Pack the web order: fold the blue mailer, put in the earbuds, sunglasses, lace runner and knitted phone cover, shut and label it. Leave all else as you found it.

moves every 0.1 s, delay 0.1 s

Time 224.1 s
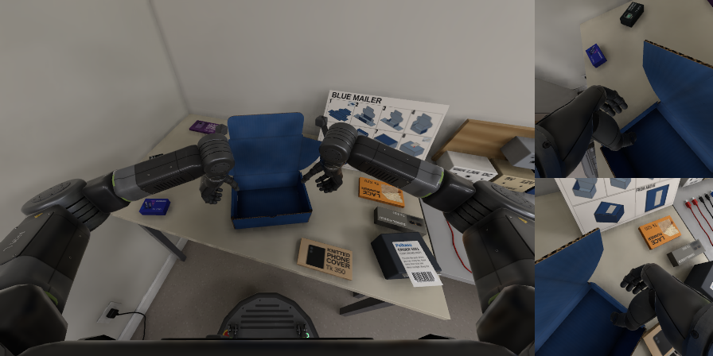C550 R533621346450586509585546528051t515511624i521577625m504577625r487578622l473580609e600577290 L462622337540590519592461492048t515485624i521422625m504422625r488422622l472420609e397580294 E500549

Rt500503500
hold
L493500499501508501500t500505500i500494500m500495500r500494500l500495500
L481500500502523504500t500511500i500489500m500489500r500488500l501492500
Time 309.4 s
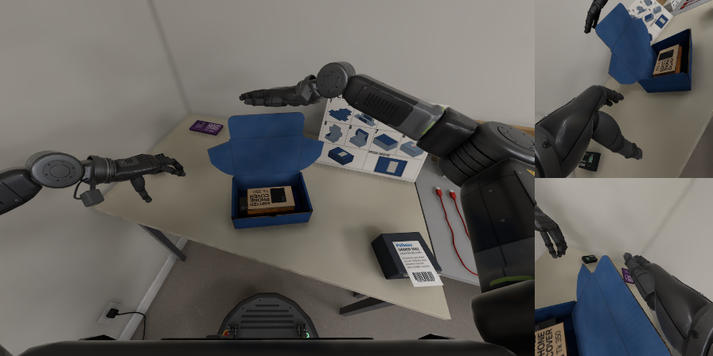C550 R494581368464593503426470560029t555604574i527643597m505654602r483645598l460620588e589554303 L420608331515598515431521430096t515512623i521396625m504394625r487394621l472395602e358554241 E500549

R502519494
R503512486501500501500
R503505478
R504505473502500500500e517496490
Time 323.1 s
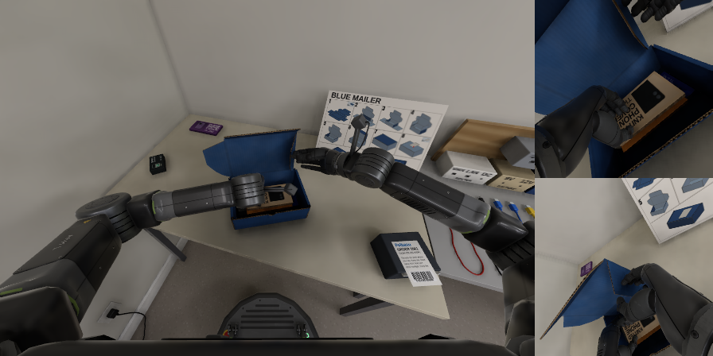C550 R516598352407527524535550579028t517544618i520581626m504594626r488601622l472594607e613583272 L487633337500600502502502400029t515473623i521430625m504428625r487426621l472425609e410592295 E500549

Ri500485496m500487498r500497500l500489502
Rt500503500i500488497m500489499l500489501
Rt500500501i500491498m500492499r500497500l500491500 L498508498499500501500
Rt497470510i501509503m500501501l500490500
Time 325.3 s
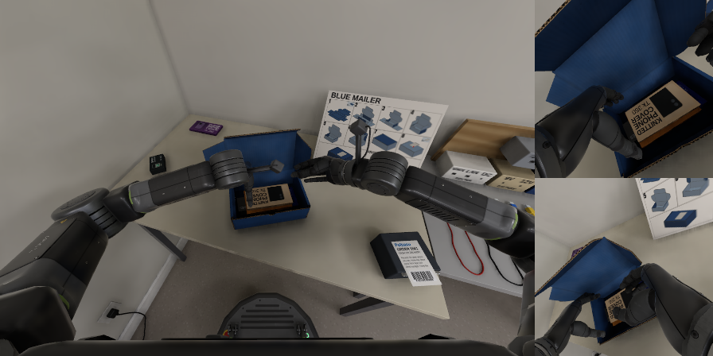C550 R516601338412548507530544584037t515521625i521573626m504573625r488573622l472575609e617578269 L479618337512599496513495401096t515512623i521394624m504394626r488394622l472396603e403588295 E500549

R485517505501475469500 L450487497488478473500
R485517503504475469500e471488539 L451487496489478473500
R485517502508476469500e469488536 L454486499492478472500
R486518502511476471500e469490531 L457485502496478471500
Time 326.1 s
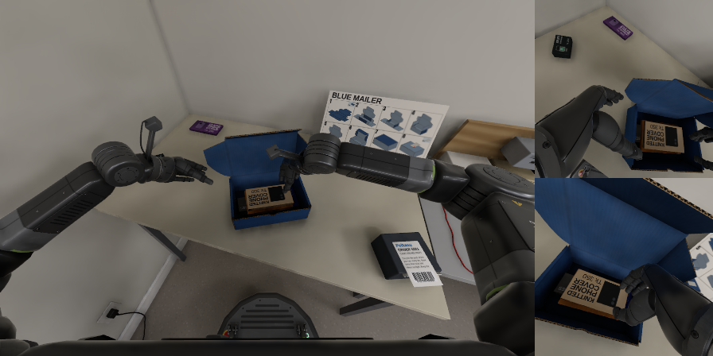C550 R508618340483598488490510599037t515521625i521573626m504573625r488573622l472575609e596571296 L446605340580558513545455423096t515512623i521395624m504393626r488393621l472396603e370583259 E500549

R493519499512486487500 L489487526510480476500
R498519499 L501490531511483481500
R502520499 L507495521507490489500
R502520500 L505498508
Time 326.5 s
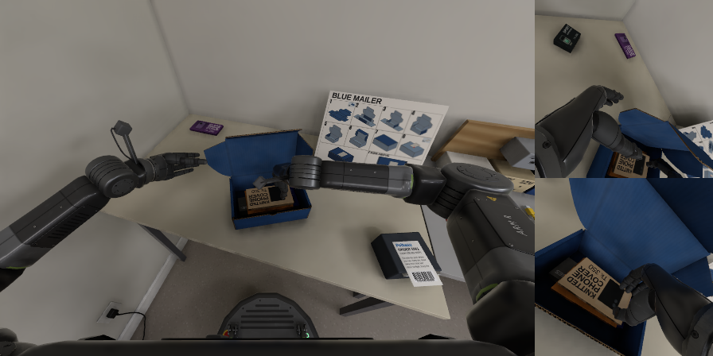C550 R506627340500600501474499597037t515521625i521573626m504573625r488573622l472575609e591573299 L443600352587528540549449429096t515512623i521395624m504393626r488393621l472396603e369586251 E500549

R501519499500500500500
R499517498e498506499
R500510499
hold
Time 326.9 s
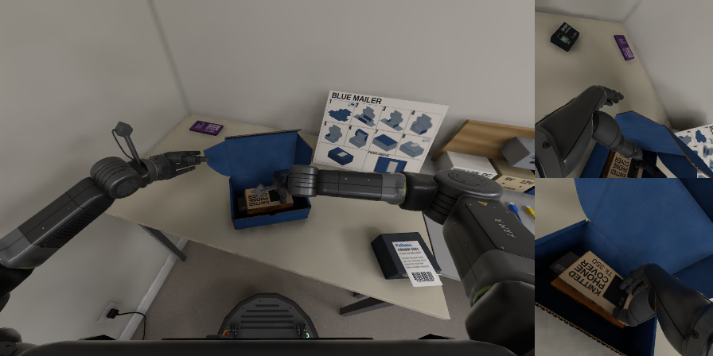C550 R506633341500600501474499597037t514520624i520572626m504573625r488573622l472575609e590577298 L443600353587527542550450429096t515512623i521395624m504393626r488393621l472396603e370589252 E500549

R502506499
Rt502501500i501500499
hold
hold
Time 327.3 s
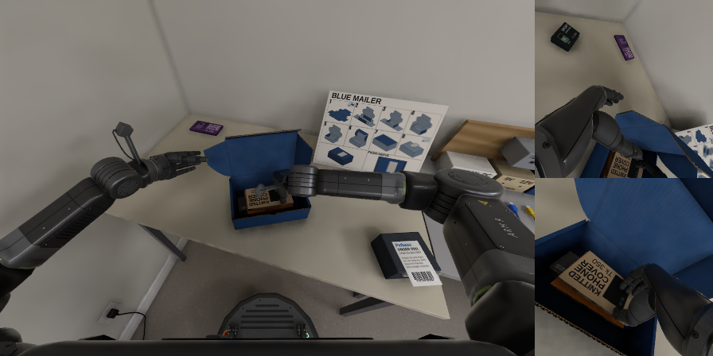C550 R506633341500600501474499597037t514520624i521573625m504573625r488573622l472575609e590576299 L443600353587527542550450429096t515512623i521395624m504393626r488393621l472396603e370589252 E500549

hold
Rt502502500 L502499501
hold
Ri500500501
Rt502503500i500501501 L501499501
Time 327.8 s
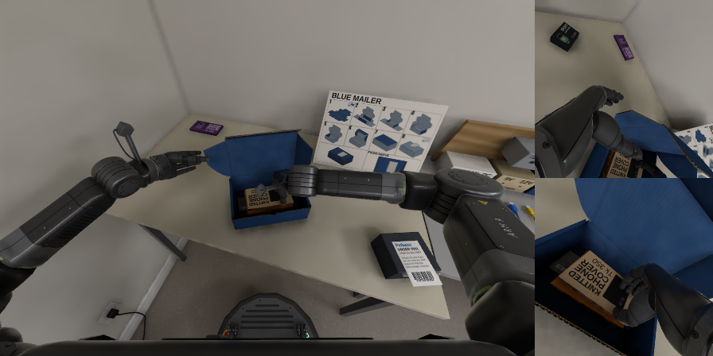C550 R506633341500600501474499597037t514520624i521573625m504573625r488573622l472575609e590576299 L443600353587527542550450429096t515512623i521395624m504393626r488393621l472396603e370589252 E500549

Rt501506499i500498500m500499500
Rt502511498i499496499m500497499
Rt501509499
Rt502507500i500498500m500499500
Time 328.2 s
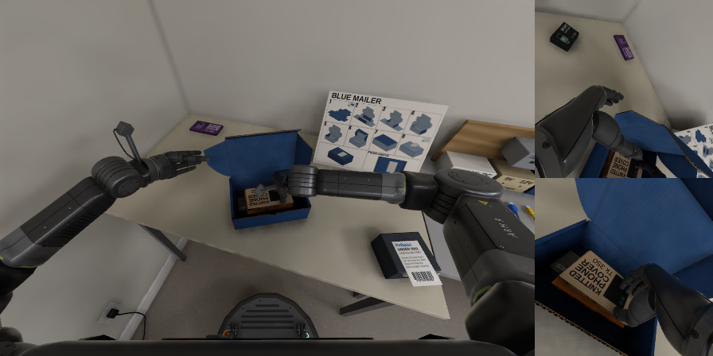C550 R506633340500600501474499597033t514523624i521571625m504571625r488573622l472575609e590576299 L443599353587527542550450429096t515512623i521395624m504393626r488393621l472396603e370589252 E500549

Rt501503500
Rt501501500
Rt501500500i500501500m500501500
Rt501499500
Ri500502500
hold
Rt501499501
hold
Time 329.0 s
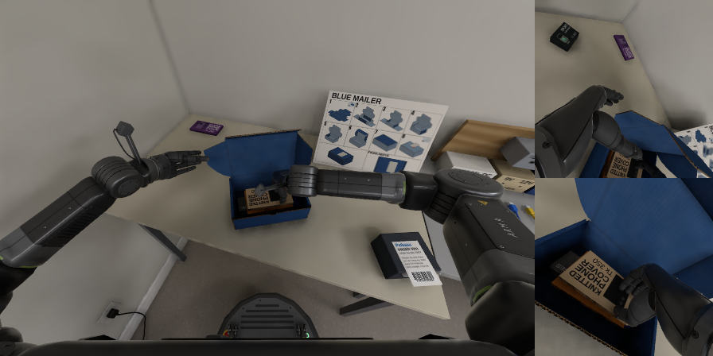C550 R506633341500600501474499597032t514524623i521570625m504571625r488573622l472575609e590576299 L443599353587527542550450429096t515512623i521395624m504393626r488393621l472396603e370589252 E500549

Ri500502501
hold
Rt501499500m500501500
hold
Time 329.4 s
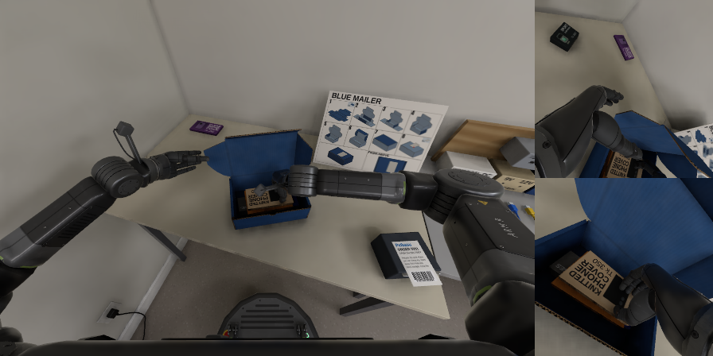C550 R506633341500600501474499597032t514524624i521570625m504571625r488573622l472575609e590576299 L443599353587527542550450429096t515512623i521395624m504393626r488393621l472396603e370589252 E500549

hold
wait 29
L513500501500499500500
L524500501
L530498498500498500500
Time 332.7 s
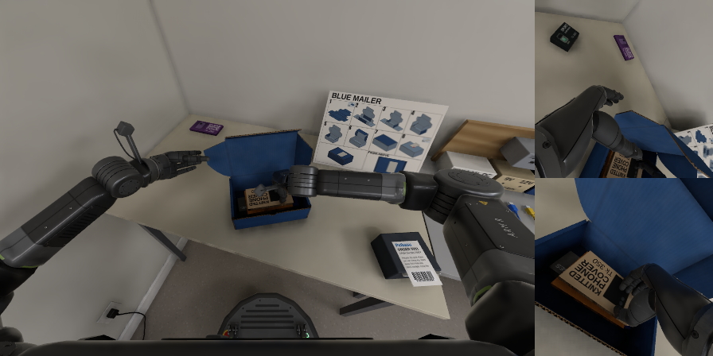C550 R506633341500600501474499597033t514523624i521570625m504572625r488573622l472575609e590576299 L445600353587527542550450430096t515512623i521395624m504393626r488393621l472396603e371590253 E500549

L528497495500496501500
L529497496500492500500
L533498498500488500500
L534499500500486500500e541530523
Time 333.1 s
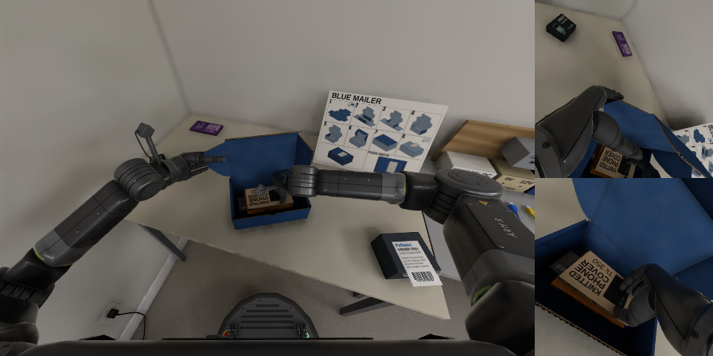C550 R506633341500600501474499597033t514523624i521570625m504572625r488573622l472575609e590576298 L456599352584528547555450433096t515512623i521395624m504393626r488392621l472396602e380599258 E500549

L534499499500486499500r499504502e542526522
L525498493l501500500
L516498484500501499500r498505502
L506498480500507499500r498507502
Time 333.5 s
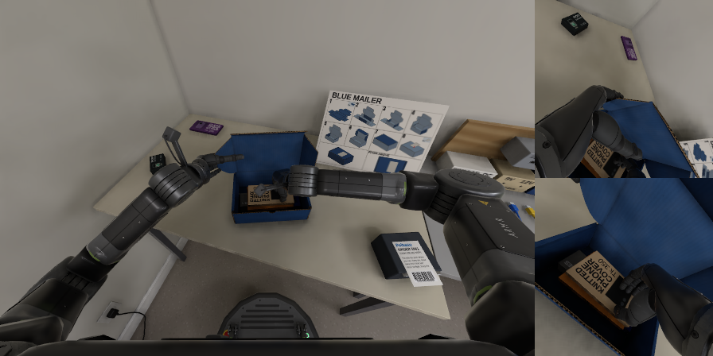C550 R506633341500600502474498597033t514524623i521572625m504572625r488573622l472575609e590576298 L466598351574528561566450444096t515512623i521394624m504393626r488389620l471396603e393609265 E500549

L502497480500509499500r498508503l502499499
L500498487m500501500r499507502
L501499494r500506502
L501500498500501500500r500506501l499498499
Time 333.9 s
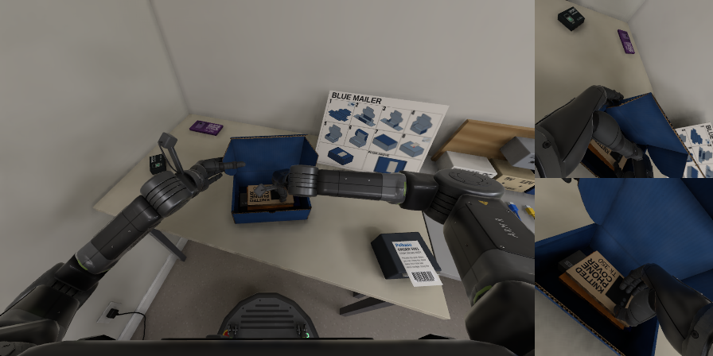C550 R506633341500600502474498597033t514524623i521572625m504572625r488573622l472575609e590576298 L468598344579527555560450438096t515512623i521395624m504393625r487393622l473397603e390608261 E500549

L501500500r500505501
hold
hold
Lr500503501
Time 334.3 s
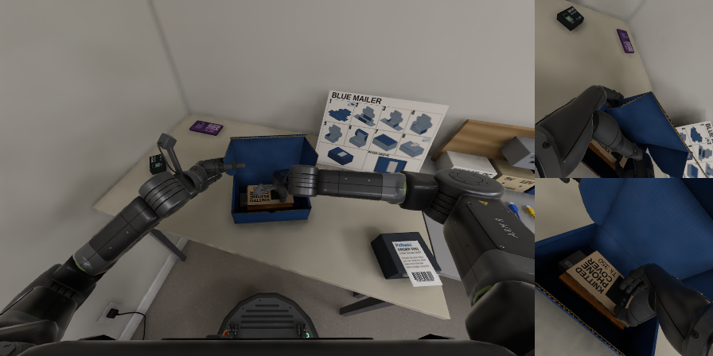C550 R506633341500600502474498597033t514524623i521572625m504572625r488573622l472575609e590576298 L468598344580527554560450437096t515512623i521395624m504393625r487395622l472395602e389608261 E500549

Lr500502501
hold
Lr500502500
Lr500502500
Lr500501500
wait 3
Lr500501500
hold
hold
